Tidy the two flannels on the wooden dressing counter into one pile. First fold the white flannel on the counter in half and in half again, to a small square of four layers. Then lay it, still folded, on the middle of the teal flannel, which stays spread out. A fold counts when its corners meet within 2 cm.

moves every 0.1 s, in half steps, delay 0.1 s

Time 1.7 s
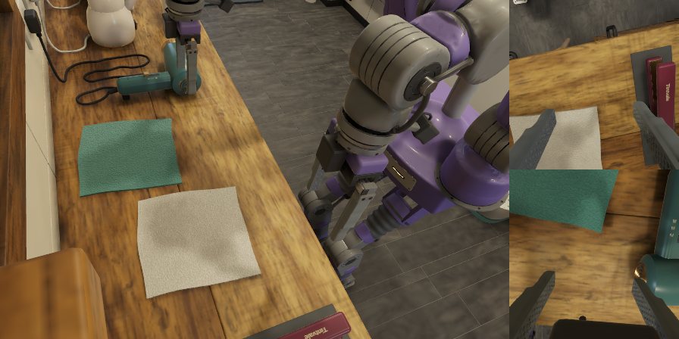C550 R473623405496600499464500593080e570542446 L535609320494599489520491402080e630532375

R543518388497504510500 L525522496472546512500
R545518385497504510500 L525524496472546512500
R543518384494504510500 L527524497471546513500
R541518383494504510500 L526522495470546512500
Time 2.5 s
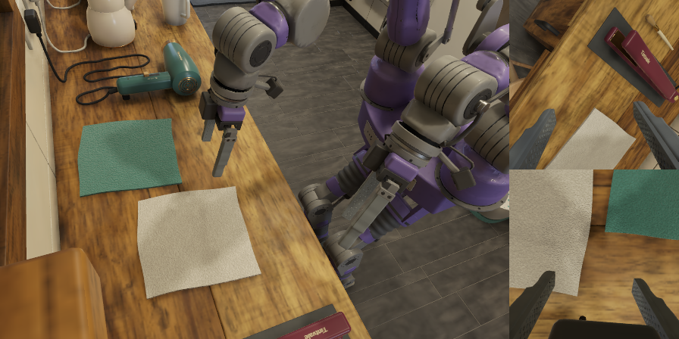C550 R490630359482598495470499595080e573544435 L545618319463586466464452420080e653532388

R535524393497504510500 L523522497470548512500
R527532407497504510500 L526528495470548512484
R509544433 L534540494472548512500
R494554459 L538546495472546512475
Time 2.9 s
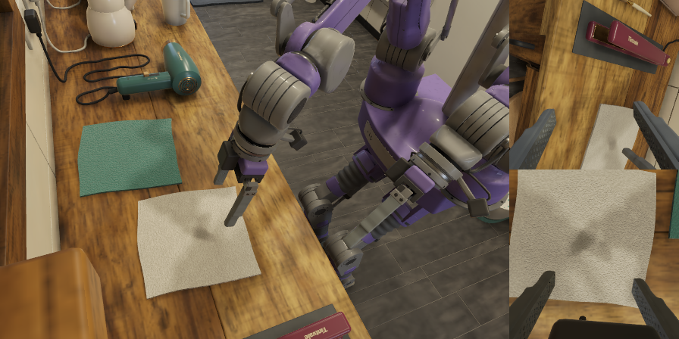C550 R497637336475597493472499596080e571551422 L552625318440573466445432452073e659535400

R486552480 L533542496476538509500
R486542492 L524532495482530508500
R490524497 L511516497489518503500
hold
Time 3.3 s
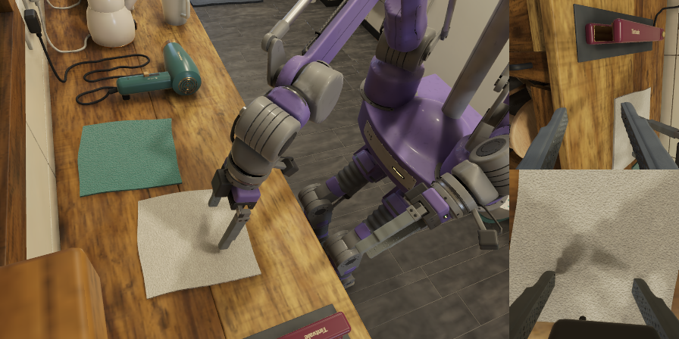C550 R494646333475597493472500596080e568555418 L557632317429564470441423474055e652535402

L502500501
L502500501500500500500
hold
hold
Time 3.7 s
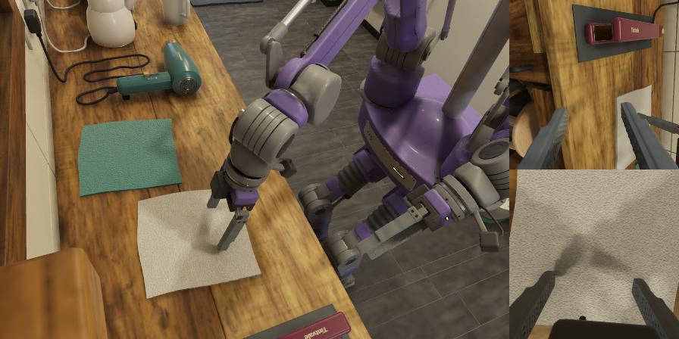C550 R494646333476597493472500596080e568555418 L557632317429564471441423475055e651535402

R500506500
R500510500
R500512500
R500512500
R500512500
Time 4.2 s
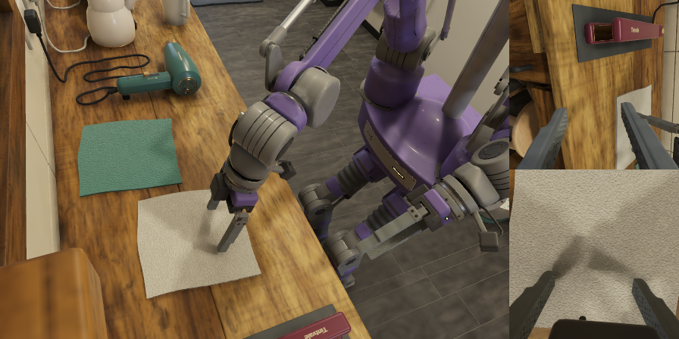C550 R494648333476597493472500596080e568556417 L557632317429564471441423475055e651535402

R500512500
R500512500
R500510500
R500500500
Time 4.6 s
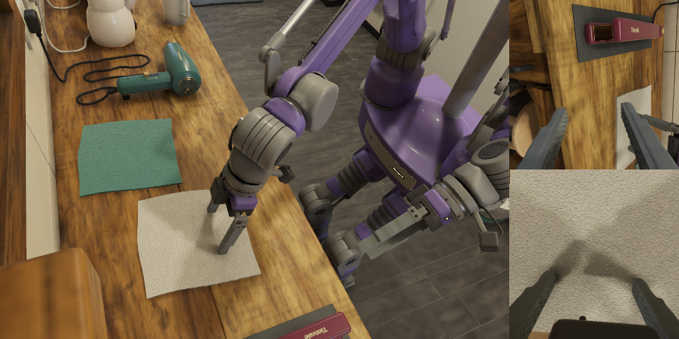C550 R494650333475597493472500596080e567556417 L557632317429564471441423475055e651535402

hold
hold
hold
hold
hold
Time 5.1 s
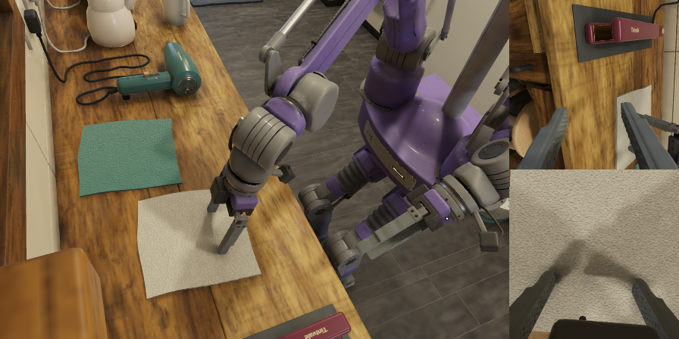C550 R494650333475597493472500596080e567556417 L557632317429564471441423475055e651535402

hold
R512502507
R530502516500498500500
R552502526500494500500
R568502535500492500500
R577502538500492500500
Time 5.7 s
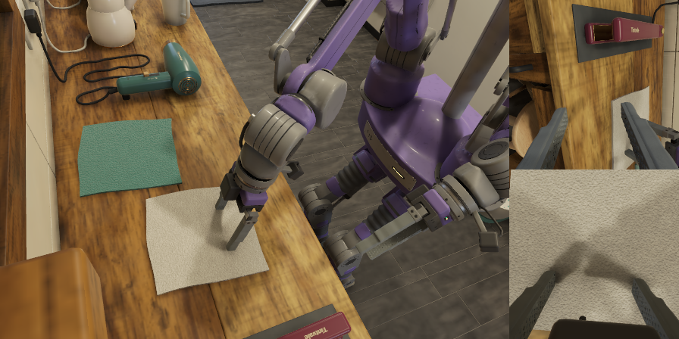C550 R500650336475597492470500595080e570552420 L557632317429564471441423475055e651535402

R581502540500492500500
R581502540501494498500
R581502540501494498500
R569502536501494498500
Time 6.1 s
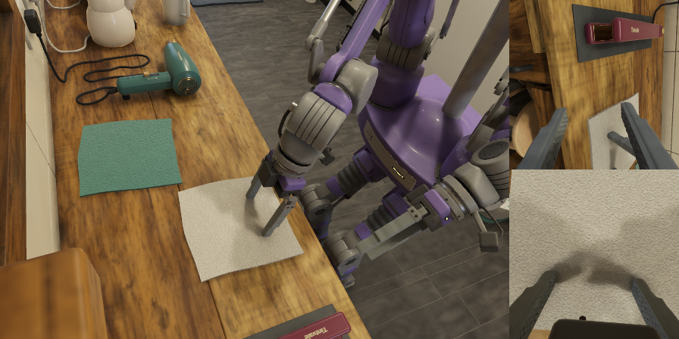C550 R516650344475596491465500594080e578544429 L557632317429564471441423475055e651535402

R555502528501494498500
R534502518
hold
R503502502
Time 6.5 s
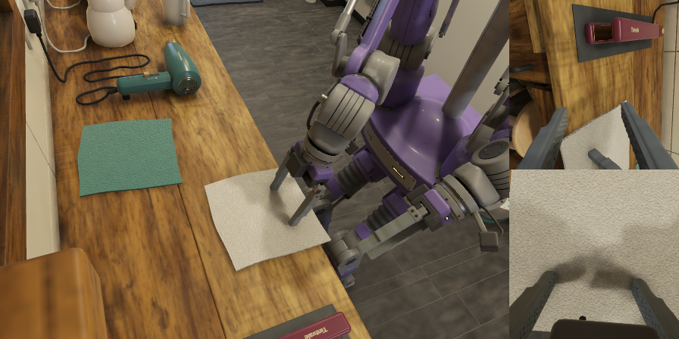C550 R528650350476597490461500592080e583539435 L557632317429564471441423475055e651535402

hold
hold
R502490504 L499500502
R508472507500498500495 L498502503
R509468512507486509497 L497504510
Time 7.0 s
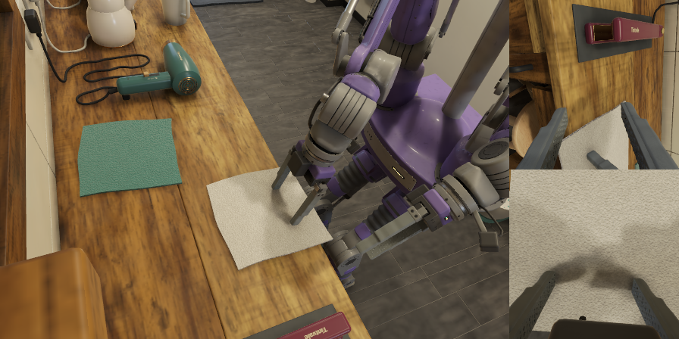C550 R528648351476597490461500592080e585538437 L557632317429564471441423475055e651535402

R508478518514468520493 L494506518
R506488525520456526500 L491508523
R507494527523452528496 L491512527
R508494530522450529500 L490512529
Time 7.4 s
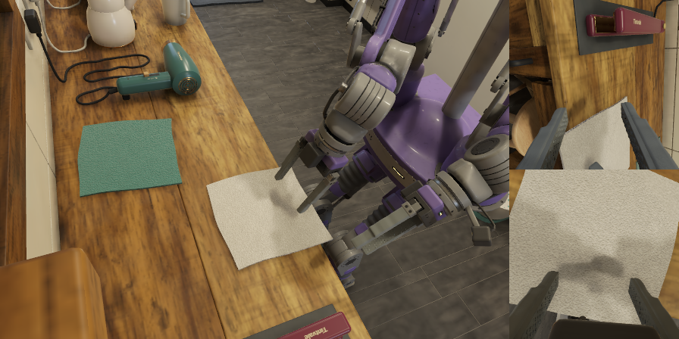C550 R530644354467594493445487582073e587536440 L556633320429564471441423475055e653535401

R508496530522450529496 L490512529
R508496530522450529500 L488510528
R508496530524450530497 L487512530
R508494530524450530500 L489512531
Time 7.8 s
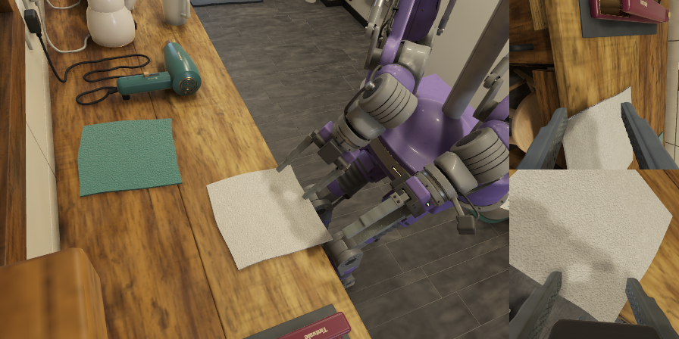C550 R532643362448585492423458549063e591534447 L553636327429564471441423475055e657535398

R508494530523450528496 L490512529
R508496530523450528500 L490512529
R508496530522450529497 L488512528
R506496529522452529500 L488512528
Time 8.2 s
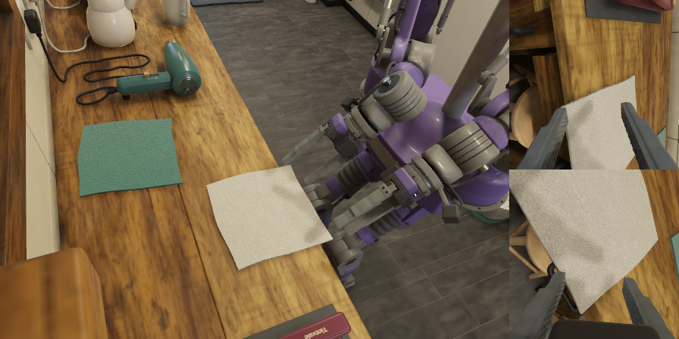C550 R533642367437576485423438515059e593533452 L551638332429564471441423475055e659534395

R507496527522454527500 L489510526
R506496522516464521500 L491508523
R503498515511476513500 L495506516
R502500508507486509500 L498504508
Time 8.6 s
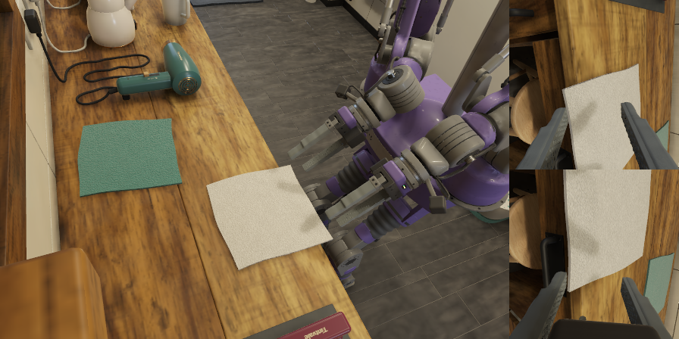C550 R535641373429565472438424479056e596532458 L549640338429564471441423475055e659533389

hold
hold
R499516497 L501516498
R499534495 L503534495
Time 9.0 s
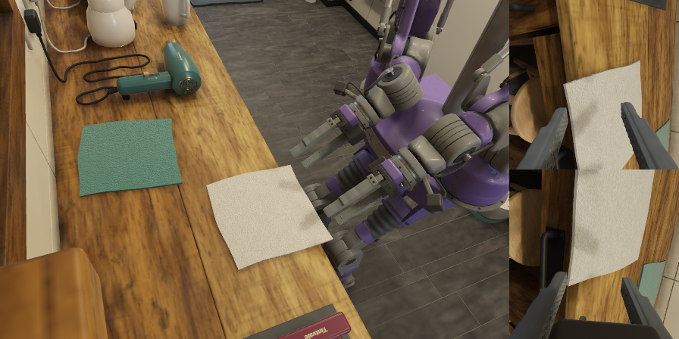C550 R535641374429564471441423475056e595532457 L549641339429564471441423475055e656533388

R494548490499502497500 L501548491
R490552489 L497552489
R482538487 L485540486
R476516486 L472520484
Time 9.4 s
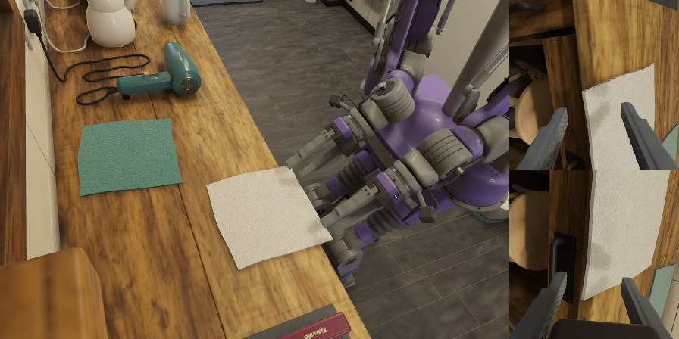C550 R534650372429564471440424476056e591534446 L549650337429564471441423475055e639531380

R474496489 L471498486
R479482492500500500460 L478482490500502500460
R490472497500500500460 L494472499500502500460
R500470500500500500460 L505470503500500500460
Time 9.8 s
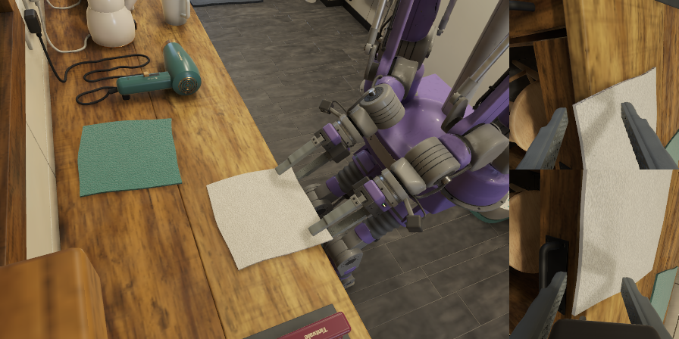C550 R529650370429565471440424476056e590535443 L544650334429564471441423476055e633532377

R503480502500500500460 L507480504500500500460
R502494501499500502461 L502492501500500500471
hold
hold
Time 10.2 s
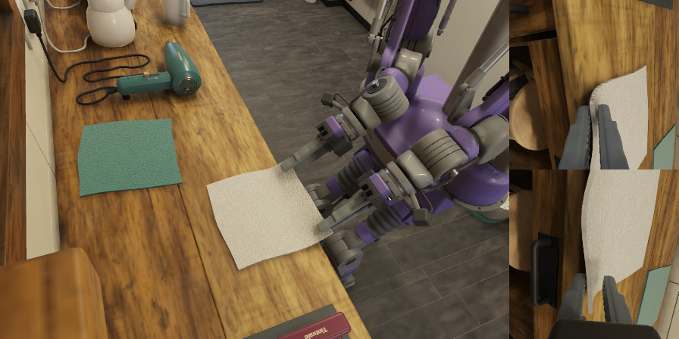C550 R529646370429565471440424476010e592534448 L544646335429564471440424476004e642531382

hold
hold
hold
R495484497504500489500 L494488499504500489500
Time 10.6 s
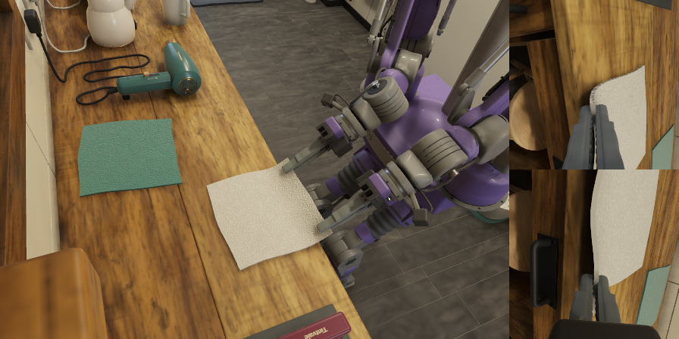C550 R529646370429564471440423476003e592534448 L544646335429564471441423476003e642531382

R489468496510500478500 L489472496508500479500
R482456494513500470500 L482458494511500469500
R476452490513498466500 L475452492513498466500
R466452487515498462500 L466452487515498462500
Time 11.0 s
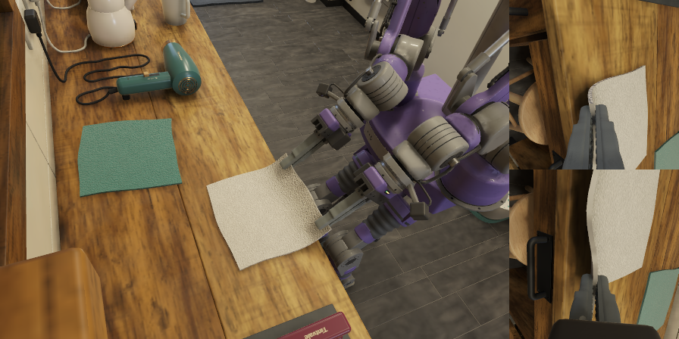C550 R526639369441577476428436471003e596532458 L542639334441577476429436471003e651532386

R461456484515500462500 L461458484516500461500
R456466481515500462500 L455468483516500461500
R451474481516500461500 L450476482516500461500
R448486479517500459500 L447486480516500461500
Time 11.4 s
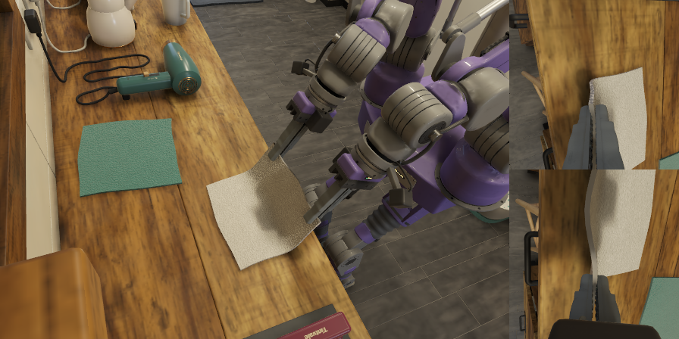C550 R519631366462591484416459465003e594533454 L534632331462591484416459466003e642531381

R446496478517500459500 L445496479517500459500
R446510478517500459500 L445510479518500457500
R447520480518500457500 L447520480518500457500
R453534482517500459500 L455534483516500461500
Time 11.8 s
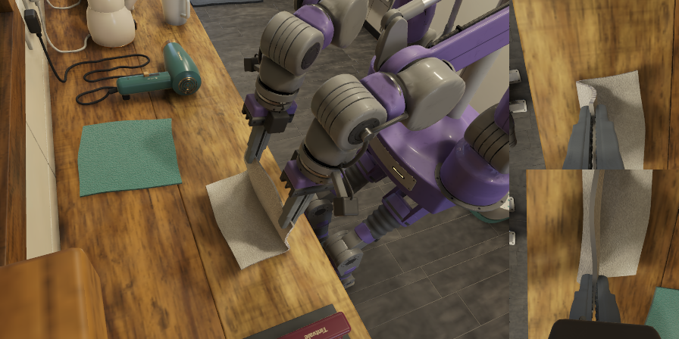C550 R506631361495600498408494462003e574543434 L521631326495600498408494462003e611538367

R462544485514500464500 L461544487514500464500
R476546490508500479500 L475546492509500477500
R486540496505500491500 L486540496505500491500
R497524498 L496524500
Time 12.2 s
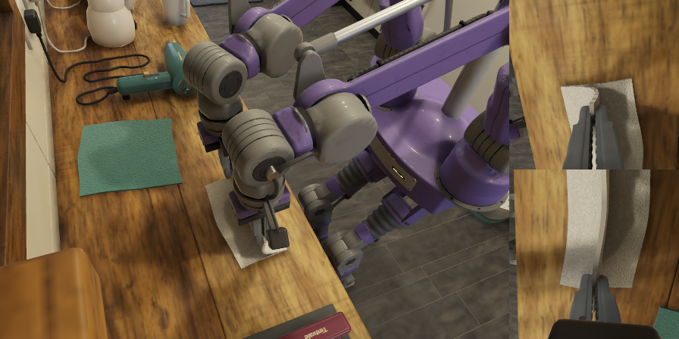C550 R499638358516599506409517462003e563554425 L514639324516599506409517463003e596547360

R500508500 L500508500500500500500
hold
R500500500
R500500500500500500516 L498500499500500500516
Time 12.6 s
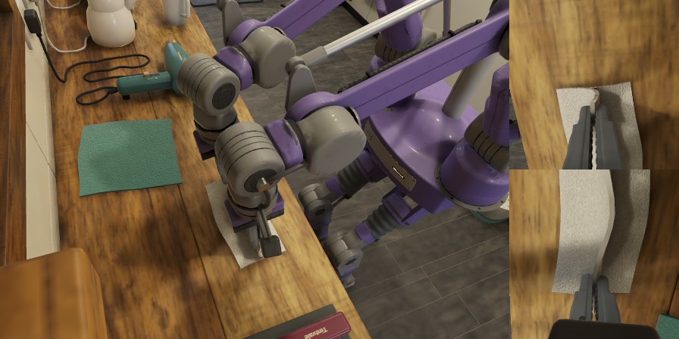C550 R498641358516598507409518463003e562556423 L514642324516598507409518463003e594548360

R498500499
R498498499500500500531 L497498498500500500536
R497496498 L496496500
R497496498500500500519 L496496500500500500534
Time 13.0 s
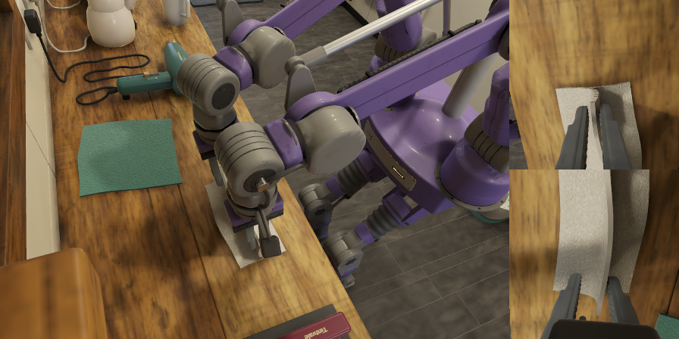C550 R498641358516598507409518463039e561556423 L513641324516598507409517463026e594548359

R498492499 L498492499
R500486500 L501484498
R504464498 L505460499
R508450495500504500504 L513444501499500502504
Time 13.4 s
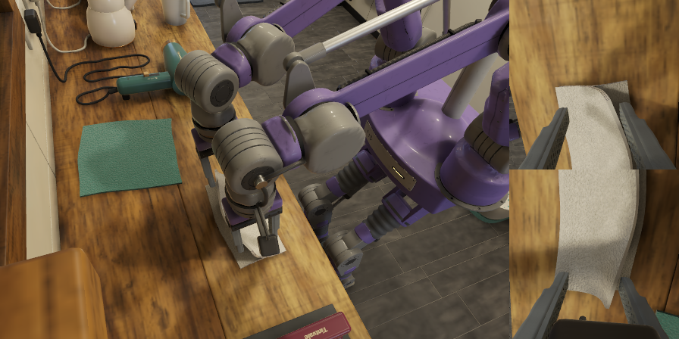C550 R498639358516598507409518463052e562556424 L513639323516598507409518463052e595548360

R512462491501528503500 L525450496498500511500
R513486487501552505505 L535468492497498521505
R512502479502564508500 L542482488495498527500
R511510477502566508504 L545488487493498528504
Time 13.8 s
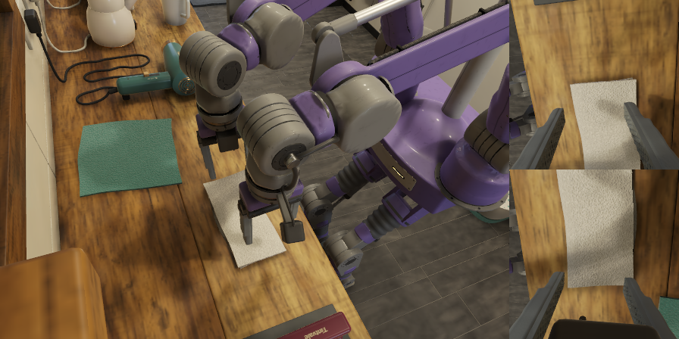C550 R500632355515599504402515487061e564553425 L519630322506600505408507462061e608539364

R511514477503566506500 L545492487493498528500
R514514476503568506504 L546492485494498529505
R514514476504568509500 L546490485494498529500
R514514476504568509505 L548490486494498529504
